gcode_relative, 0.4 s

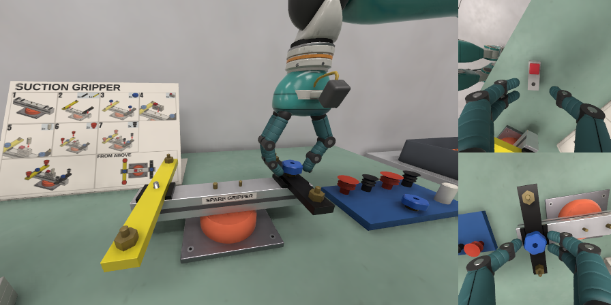R 374 -242 114, 0 0 -100, 34 94 0, 41, tips 0 -29 145, 12 28 147, -12 29 147. L 381 179 103, 0 0 -100, 95 32 1, 48, tips 0 33 146, 12 -32 147, -12 -32 147. Base. Head -24 20. Camera 193 -38 227, 86 -38 -34, -41 -91 0

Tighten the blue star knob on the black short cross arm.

T1 G91 G1 X0.5 Y0.6 Z-0.4 A0.1 B0.0 C46.3 S40.7
T2 G91 G1 X0.0 Y0.0 Z0.0 A0.0 B0.0 C0.0 S48.5
